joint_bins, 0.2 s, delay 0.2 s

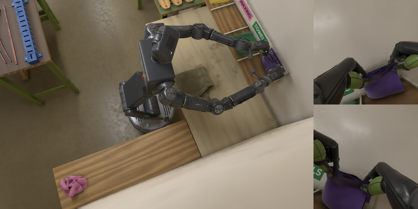R joints 73 22 -50 45 108 -16 -38, 806 -156 377, 66 49 -56, 61 9 79, 0, tips 15 37 125, 16 52 126, 6 45 63, -10 43 56, -22 42 51. L joints 81 0 -63 51 12 -44 72, 772 -54 377, 60 -31 -74, -79 -11 -60, 0, tips 14 -39 126, 16 -55 127, 6 -45 63, -10 -43 56, -22 -42 51. Torso joints 474. Base. Camera -151 -586 1624, 10 27 -96, 97 -22 4

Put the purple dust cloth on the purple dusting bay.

125 142 111 148 119 139 154 0 128 128 128 128 128 128 128 128 128 128 128 128 128 128 128 118 132 127 142 104 126 142 0 128 128 128 128 128 128 128 128 128 128 128 128 128 128 128 128 128 128 128
